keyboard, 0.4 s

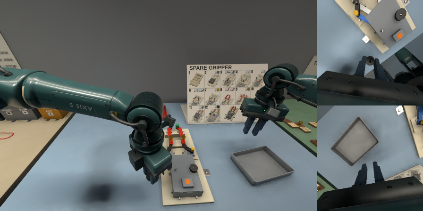R 336 334 344, 0 100 0, -96 0 27, 19. L -22 350 193, 0 100 -1, 61 -1 -79, 23. Base. Camera 444, 0 54 84, 100 0 0

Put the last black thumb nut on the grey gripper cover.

L> d37 r1 w20 q45 x23
